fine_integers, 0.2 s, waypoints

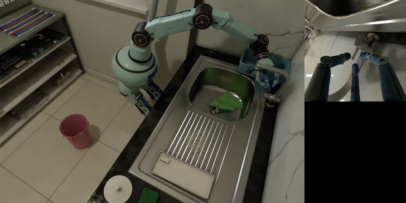R 736 -15 947, 50 -73 -47, 82 57 0, 27, tips 0 -21 146, 19 11 146, -19 11 147. Base. Camera 543 -959 1714, -31 56 -77, 88 47 -1
73636,-1453,94728,9794,18737,-5890,2722,0,-2132,14614,1883,1100,14633,-1889,1070,14657,0,0,0

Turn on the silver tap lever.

73989,-2033,94316,9783,18740,-5890,2709,0,-2142,14614,1889,1115,14629,-1848,1123,14655,-1,-14,0
